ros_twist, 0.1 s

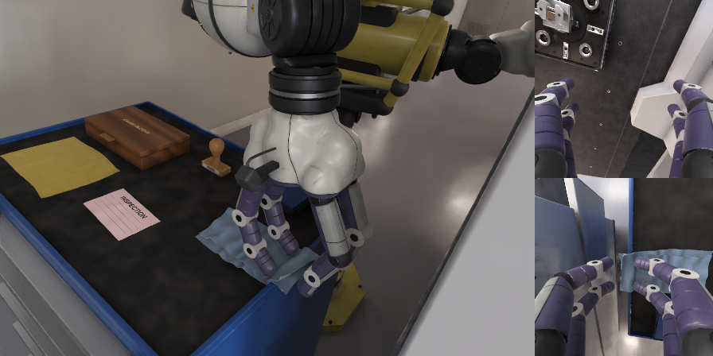R 863 129 30, 4 14 -99, -25 -96 -15, 42, tips 29 -34 235, 29 34 234, -29 34 234, -29 -34 235. L 517 868 134, 0 0 -100, 0 -100 0, 202, tips 29 117 235, 29 -117 234, -29 -117 234, -29 117 234. Camera 1250 206 417, -79 -29 -54, -40 91 10

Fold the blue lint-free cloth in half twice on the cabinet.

right_twist: {linear: {x: -0.006, y: -0.013, z: -0.003}, angular: {x: 0.00, y: 0.00, z: 0.00}}
right_gripper: {position: 0.043}
right_thumb: {thumb_x: 0.000, thumb_y: 0.000, thumb_z: 0.000}
right_index: {index_x: 0.000, index_y: 0.000, index_z: 0.000}
right_middle: {middle_x: 0.000, middle_y: 0.000, middle_z: 0.000}
right_ring: {ring_x: 0.000, ring_y: 0.000, ring_z: 0.000}
left_twist: {linear: {x: 0.000, y: 0.000, z: 0.000}, angular: {x: 0.00, y: 0.00, z: 0.00}}
left_gripper: {position: 0.202}
left_thumb: {thumb_x: 0.000, thumb_y: 0.000, thumb_z: 0.000}
left_index: {index_x: 0.000, index_y: 0.000, index_z: 0.000}
left_middle: {middle_x: 0.000, middle_y: 0.000, middle_z: 0.000}
left_ring: {ring_x: 0.000, ring_y: 0.000, ring_z: 0.000}
